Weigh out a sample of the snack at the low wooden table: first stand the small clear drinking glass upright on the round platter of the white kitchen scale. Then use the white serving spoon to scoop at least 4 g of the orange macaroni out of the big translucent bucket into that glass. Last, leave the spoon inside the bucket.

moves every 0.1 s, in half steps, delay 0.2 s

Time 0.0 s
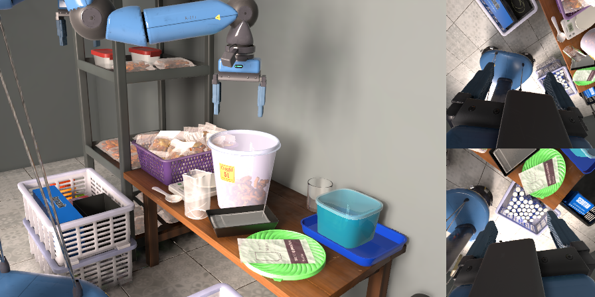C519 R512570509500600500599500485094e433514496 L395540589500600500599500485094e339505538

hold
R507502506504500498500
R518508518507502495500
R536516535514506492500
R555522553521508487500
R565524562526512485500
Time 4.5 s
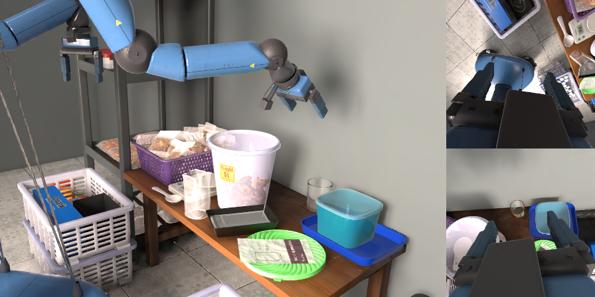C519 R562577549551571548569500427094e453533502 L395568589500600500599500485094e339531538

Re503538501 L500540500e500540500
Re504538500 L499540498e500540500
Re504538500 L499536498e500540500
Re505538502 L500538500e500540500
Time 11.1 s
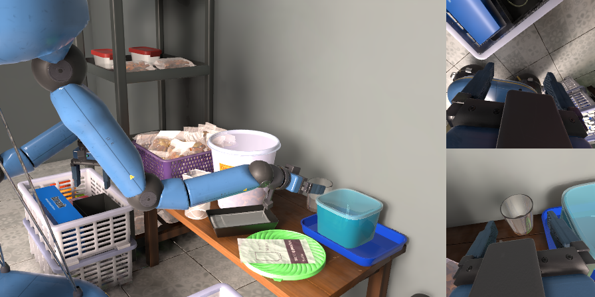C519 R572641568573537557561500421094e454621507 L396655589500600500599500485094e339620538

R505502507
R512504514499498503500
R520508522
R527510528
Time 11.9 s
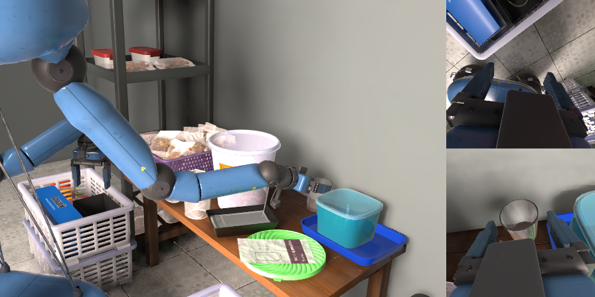C519 R579644575572539557562500422094e461615511 L396655589500600500599500485094e339620538

R520516518502500499500
R517514515
R513510510499502498500
R509506507
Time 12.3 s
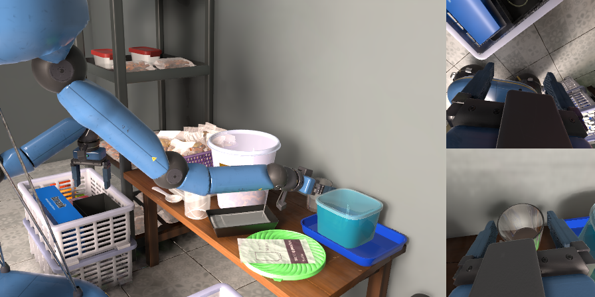C519 R584648580572538558562501422094e469609515 L396655589500600500599500485094e339620538

hold
R500502500
hold
R500500500502500499460
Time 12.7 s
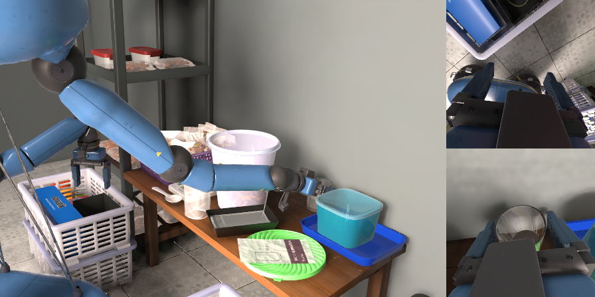C519 R586649581573538557562500421094e472606517 L396655589500600500599500485094e339620538

R500498500502500499460
R500498500500500500460
hold
R500500500
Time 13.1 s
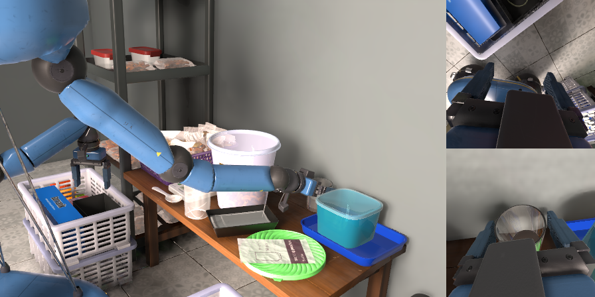C519 R586649581573537557562500421094e472606517 L396655589500600500599500485094e339620538

R500500500500500500460
R500498500500500500490
R499494498500500500490
R498488496500500500490
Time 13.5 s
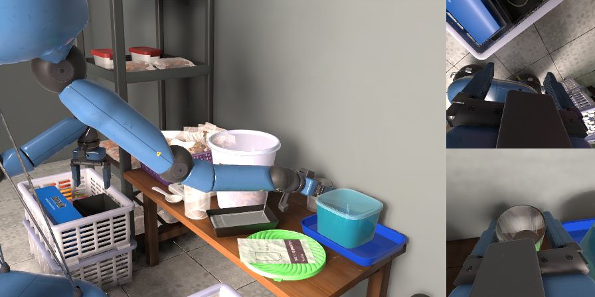C519 R586649581573537557562500421082e472606517 L396655589500600500599500485094e339620538

R497476493
R495466487
R491462484500502500500
R491462484
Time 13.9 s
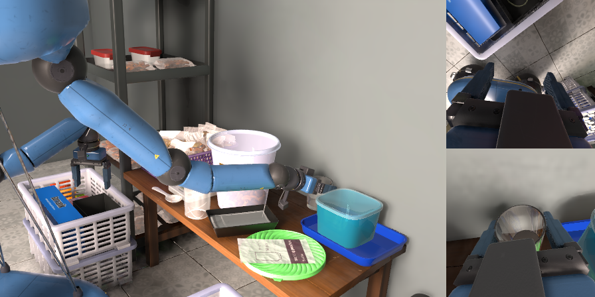C519 R585646580573538557562500421082e470607516 L396655589500600500599500485094e339620538

R495468487502502499500
R496478491502502499500
R498488496
hold
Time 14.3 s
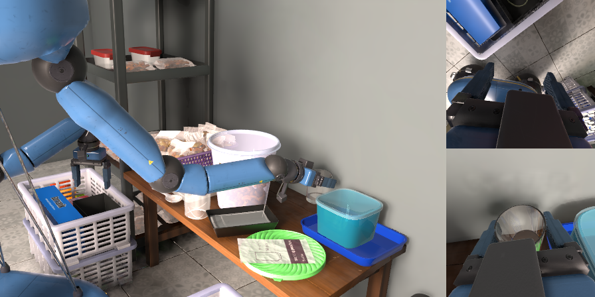C519 R583640577574538556560501420082e466611514 L396655589500600500599500485094e339620538

hold
R494470496500496500500
R491440493500490500500
R487416490499486498500
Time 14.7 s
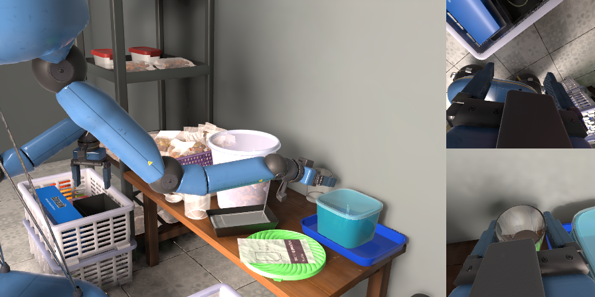C519 R583638577574538556561501420082e466612514 L396655589500600500599500485094e339620538

R483402490499486498500
R475398491502486499500
R471398497502488499500
R464400502500490500500
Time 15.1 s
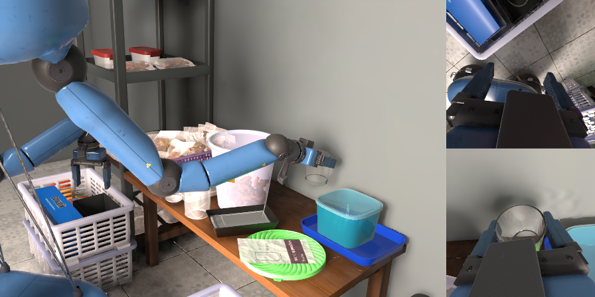C519 R580620574568538563568500426082e466613511 L396655589500600500599500485094e339620538

R457402505500492500500
R446408512502494499500
R440416517502494499500
R430424520
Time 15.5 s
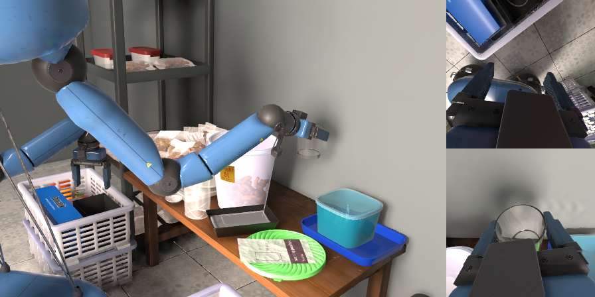C519 R571599575564538567573500431082e466612511 L396655589500600500599500485094e339620538

R425432523
R418444526
R412452528
R407464530
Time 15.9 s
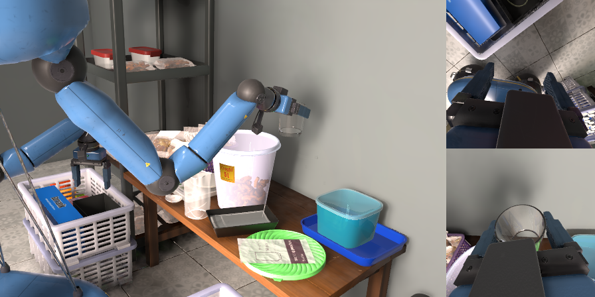C519 R556583579562537569574501432082e464613514 L396655589500600500599500485094e339620538

R405472533
R404480534500502500500
R402486535
R402494535
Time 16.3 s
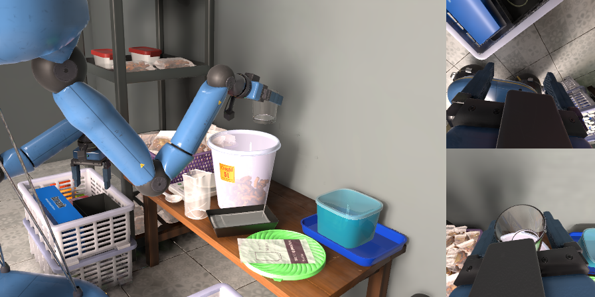C519 R535576586563537568574501432082e457616518 L396655589500600500599500485094e339620538

R404502534500502500500
R404510536
R405516538502502499500
R409524536
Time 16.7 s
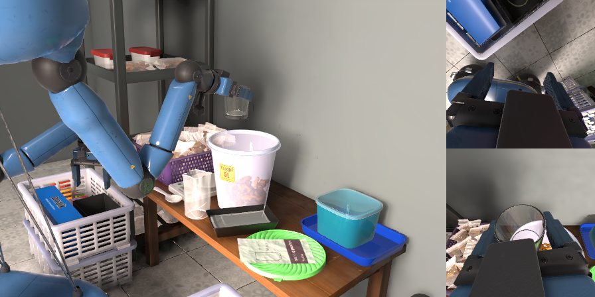C519 R514576594564538567572500431082e446620523 L396655589500600500599500485094e339620538

R413532534500502500500
R419546534
R428558535
R446572531500500500500
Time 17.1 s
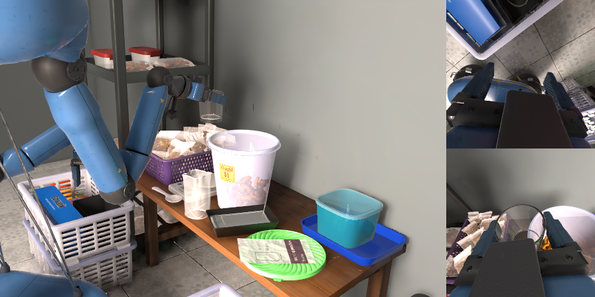C519 R494583602565537566571500429082e433624522 L396655589500600500599500485094e339620538

R462584529500502500500
R482590525
R500592522
R513586516
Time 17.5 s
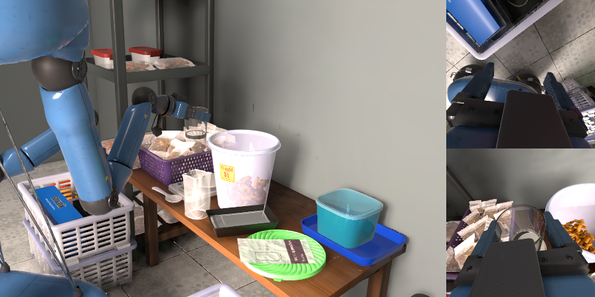C519 R483603610566537565570500428082e421629512 L396655589500600500599500485094e339620538

R521576513
R524566512
R528558510500498500500
R530556509
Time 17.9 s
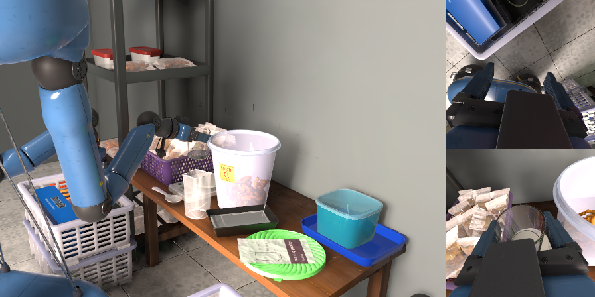C519 R486619613566537565570500429082e420630507 L396655589500600500599500485094e339620538

R528552510
R525544509
R520532507
R512516504
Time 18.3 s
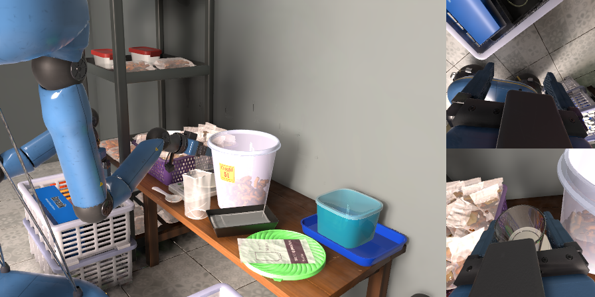C519 R493632615566537566571500429082e420630507 L396655589500600500599500485094e339620538

hold
hold
hold
hold
hold
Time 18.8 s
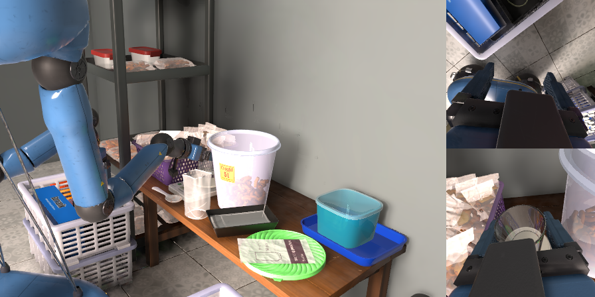C519 R495635616566537566571500429082e421630507 L396655589500600500599500485094e339620538

R500496500
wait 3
R499500498
R499504498
R497510499
R497512499
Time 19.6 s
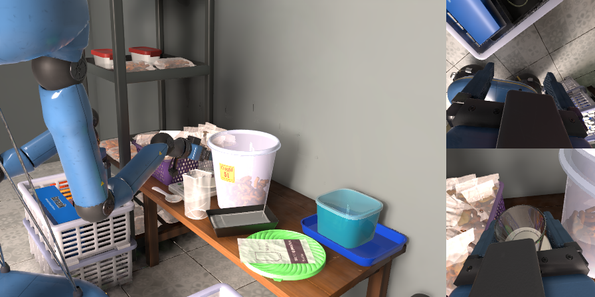C519 R495635616566537566571500429082e421630507 L396655589500600500599500485094e339620538

R497512497
R497512497
R497510499
R497506499
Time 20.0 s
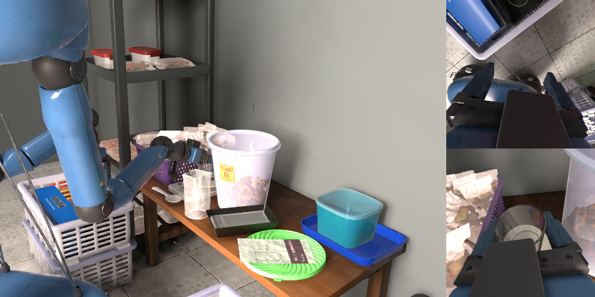C519 R494638616566537566571500429082e421630507 L396655589500600500599500485094e339620538

hold
hold
hold
R500498500500500500514
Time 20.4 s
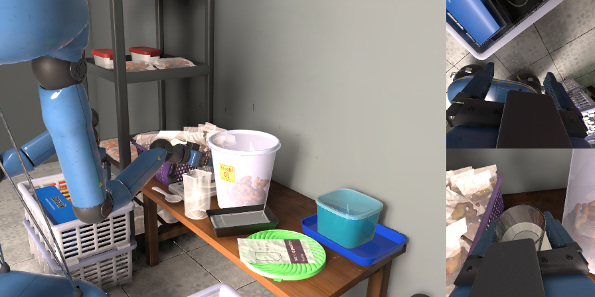C519 R494640616566538566571500429082e420630506 L396655589500600500599500485094e339620538

R500498500500500500507
hold
hold
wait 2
R497500497
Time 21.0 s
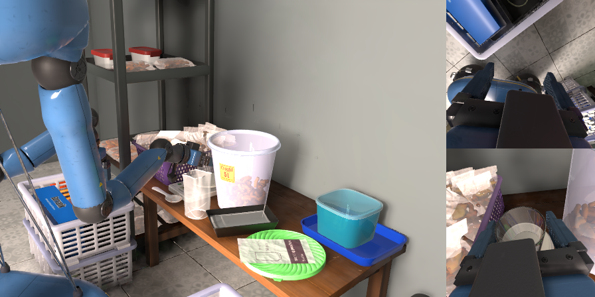C519 R494640616566537566571500429089e420630506 L395655589500600500599500485094e339620538

R492500490
R483498481
R474496474
R466488466
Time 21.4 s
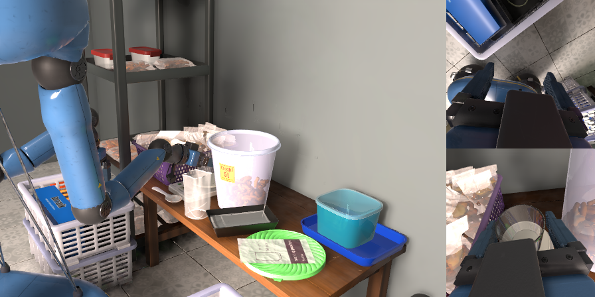C519 R492640614566538566571500429089e419631504 L396655589500600500599500485094e339620538

R459480459
R458472457
R461464460
R467462468
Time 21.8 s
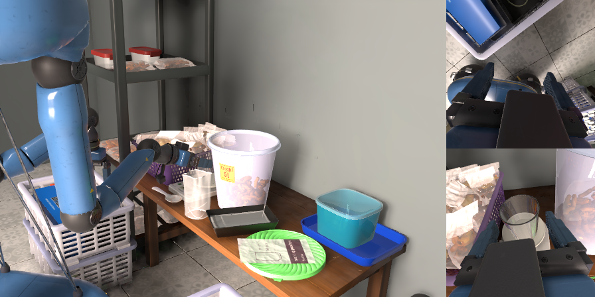C519 R484637606566538566571500429089e416631497 L395655589500600500599500485094e339620538

R478468479
R489478489
hold
hold
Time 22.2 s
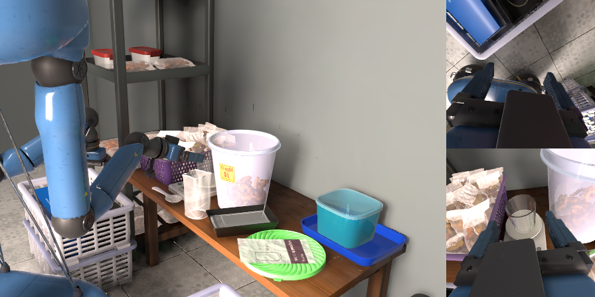C519 R478629600566537566571500429089e413631490 L395655589500600500599500485094e339620538

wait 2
R500496500 L500496500
R500488500e499488498 L500488500e500488500
R500476500e499474498 L500476500e500474500
R499464498e499464498 L500466500e500464500
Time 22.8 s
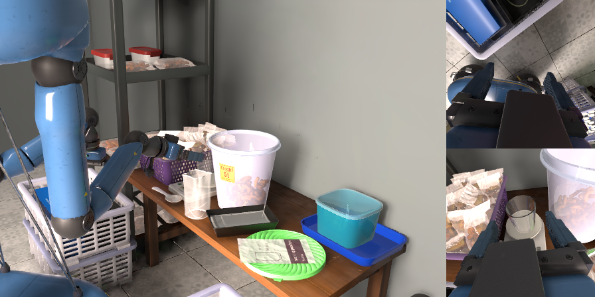C519 R478628600566538566571500429089e413630490 L396655589500600500599500485094e339619538

R499456498e500460500 L500456500e500460500
R500446500e502458504 L500446500e503458501
R500450500e501460502 L500450500e501458502
R500460500e500460500 L500460500e500460500
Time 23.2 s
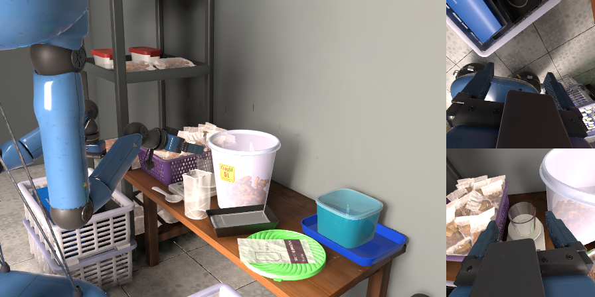C519 R478621600566538566571500429089e413624490 L396648589500600500599500485094e339613538

R500462500e499460498 L500462500e500460500
R500460500e500460500 L500460500e500460500
R500458500e500460500 L500458500e500460500
R500458500e500460500 L500458500e500460500
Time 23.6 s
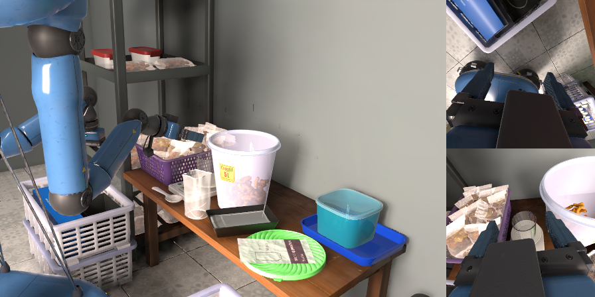C519 R478611600566538566571500429089e413615490 L396637589500600500599500485094e339604538

R500460500e499460498 L500460500e500460500
R500462500e499460498 L499462498e499460498
R500460500e499460498 L499460498e499460498
R500460500e499460498 L500460500e500460500
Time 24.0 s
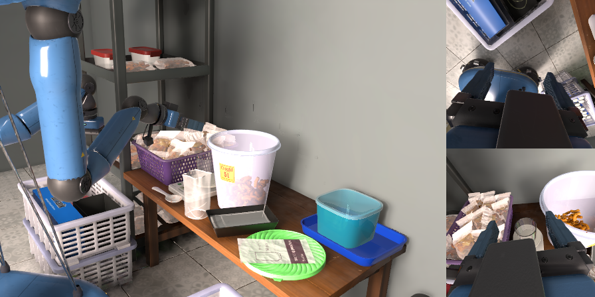C519 R478602600566537566571500429089e413606490 L396628589500600500599500485094e339595538

R500460500e499460498 L500460500e500460500
R500460500e499460498 L500460500e500460500
R500466500e498460496 L500466500e499462498
R500478500e498466494 L500478500e497468499
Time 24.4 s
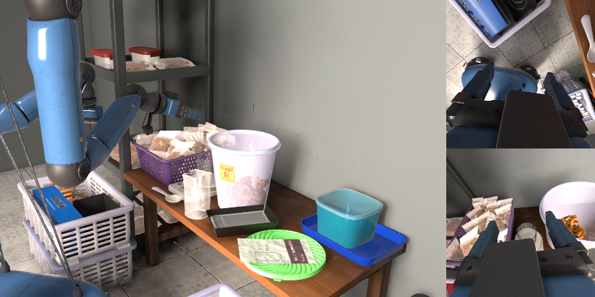C519 R478593600566537566571500429089e413597490 L395619589500600500599500485094e339586538

R499490498e498482496 Le497484499
L500498500
hold
hold
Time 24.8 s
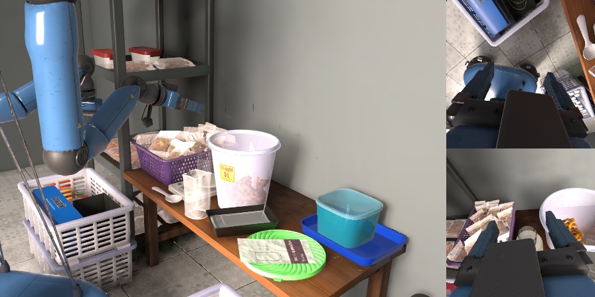C519 R478588600566537566571500429089e413590490 L395614589500600500599500485094e339579538

hold
R499504498499504503500
R498512496496510506500
R497524493490518508500
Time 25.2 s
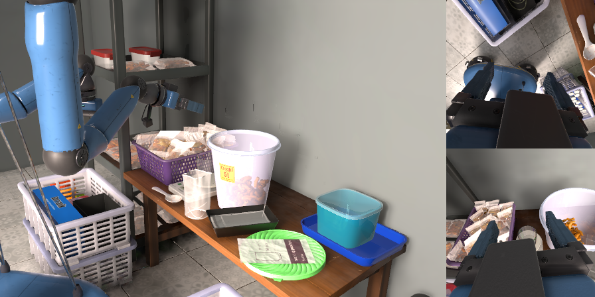C519 R478588599566538565570501428089e413590490 L396614589500600500599500485094e339579538

R495532489488524512500
R496532484489528515500
R494534485490530517460
R492536486490530517460
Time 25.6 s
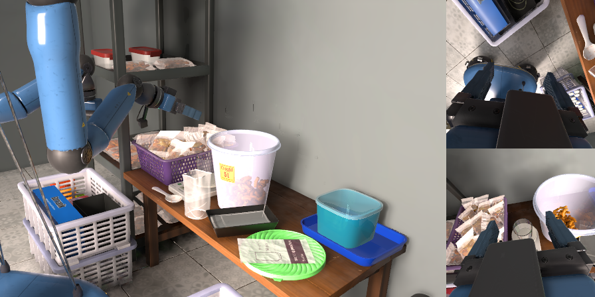C519 R477594598571547552559500419089e414590493 L396614589500600500599500485094e339579538

R492536486490528517460
R492536486491528519500
R491536489493530520460
R489534489493530520460
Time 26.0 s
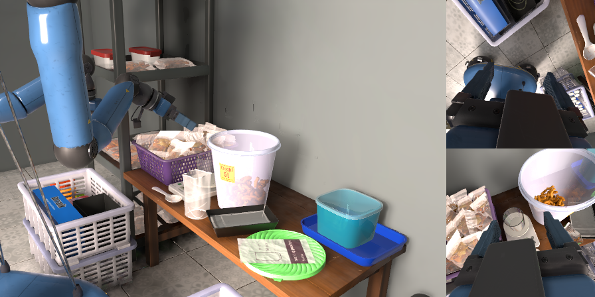C519 R475602594574560532539500408075e415590500 L396614589500600500599500485094e339579538

R488534488495528519473
R489534489495528519500
R487534490496528521500
R486534493500528520500
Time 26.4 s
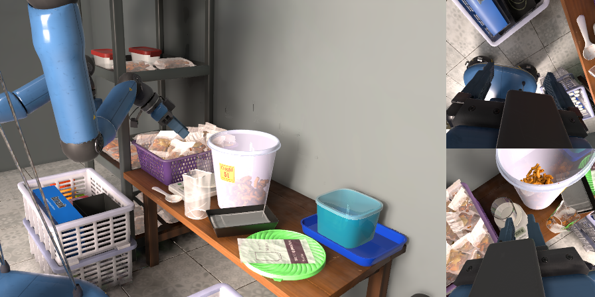C519 R473610592569572512517501401026e417589508 L396614589500600500599500485094e339579538

R486536493500530520500
R486536493500530522500
R485534495502528521500
R483534496502528521500
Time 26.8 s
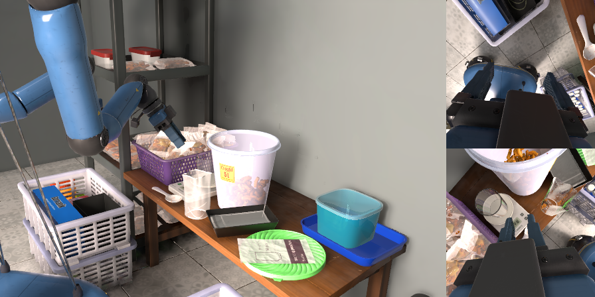C519 R470618590558581497494501400026e418587514 L396614589500600500599500485094e339579538

R482534499504528520500
R483534501506528519500
R482534503507528521500
R481536506507528521500
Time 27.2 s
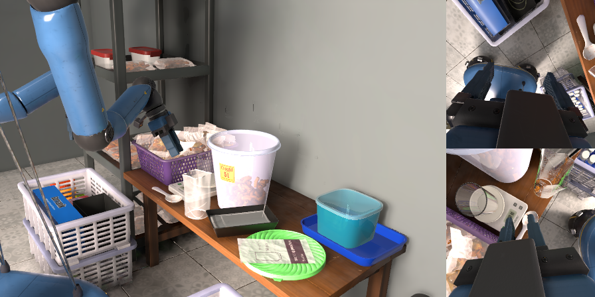C519 R466626590543590488473501404026e421586519 L396614589500600500599500485094e339579538

R482534508508528518500
R480534510510528518500
R479534511512526519500
R478534516512526519500
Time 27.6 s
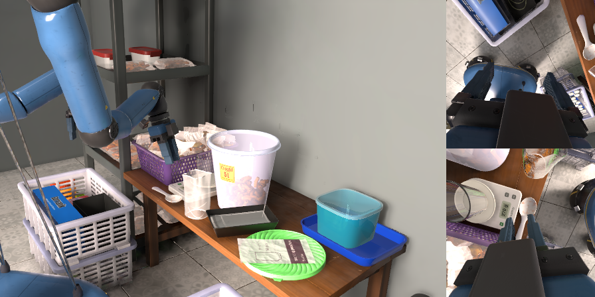C519 R462634591526595486452500412026e423585523 L396614589500600500599500485094e339579538

R475536519514528518500
R476534521515528515500
R475534523515528515500
R476534530515526515500
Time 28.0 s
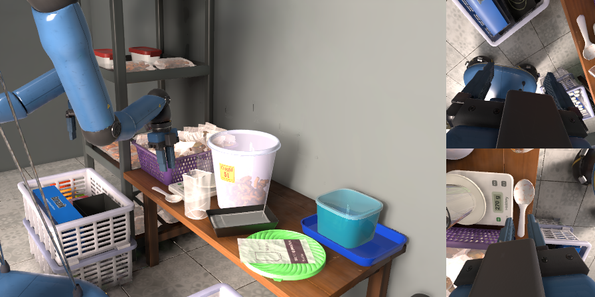C519 R457642595510599491434500425026e424584524 L396614589500600500599500485094e339579538

R477532529514524514500
R481526523513520510500
R487516516509512507500
R493506509506506504500
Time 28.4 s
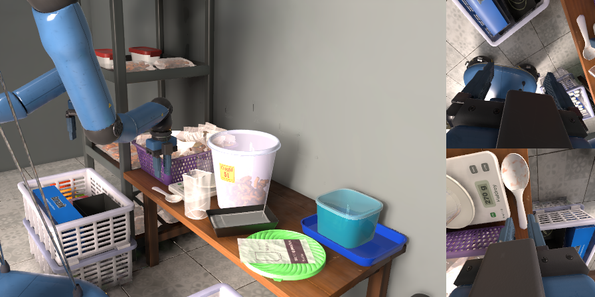C519 R452650601499600501421500439026e425583525 L396614589500600500599500485094e339579538

hold
hold
hold
R506506493
R513514484500498500500
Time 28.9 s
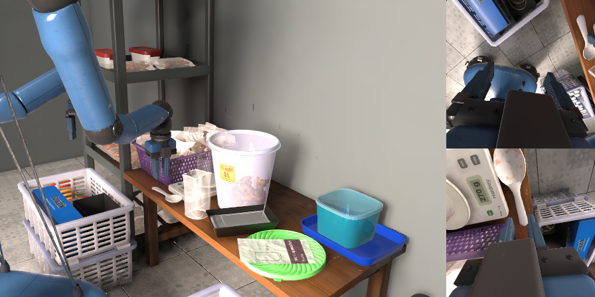C519 R451651603497600505418500443026e425583525 L396614589500600500599500485094e339579538

R519524473
R523530467
R521536472500498500500
R513540479
